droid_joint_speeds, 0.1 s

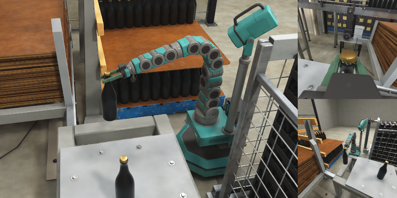R joints -7 1 0 25 9 0 -11, 718 84 822, 96 13 -25, 13 -99 1, 35. Torso joints 105. Camera 805 1514 1762, -18 -78 -60, -98 21 2

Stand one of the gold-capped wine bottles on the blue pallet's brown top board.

[0.38, -0.08, 0.01, 0.09, -0.04, -0.04, 0.00, 1.00, 0.000]
